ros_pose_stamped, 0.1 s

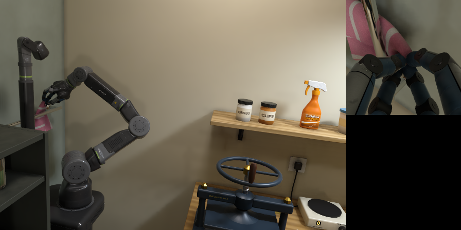R 210 264 1240, 1 78 -63, 76 40 51, 0, tips 0 -5 146, 12 4 147, -1 6 149, -7 -1 150. Camera -1026 -599 1579, 95 17 -25, 20 -98 9
pose: {position: {x: 0.2102, y: 0.2636, z: 1.2399}, orientation: {x: -0.381, y: -0.817, z: -0.393, w: 0.179}}
gripper: {position: 0.0000}
thumb: {thumb_x: 0.0000, thumb_y: -0.0051, thumb_z: 0.1461}
index: {index_x: 0.0118, index_y: 0.0040, index_z: 0.1468}
middle: {middle_x: -0.0005, middle_y: 0.0057, middle_z: 0.1486}
ring: {ring_x: -0.0068, ring_y: -0.0005, ring_z: 0.1501}

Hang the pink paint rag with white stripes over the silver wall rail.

pose: {position: {x: 0.2097, y: 0.2255, z: 1.2026}, orientation: {x: -0.385, y: -0.828, z: -0.370, w: 0.172}}
thumb: {thumb_x: 0.0000, thumb_y: 0.0276, thumb_z: 0.1186}
index: {index_x: -0.0319, index_y: 0.0003, index_z: 0.1058}
middle: {middle_x: -0.0001, middle_y: -0.0425, middle_z: 0.1001}
ring: {ring_x: 0.0440, ring_y: 0.0000, ring_z: 0.1001}
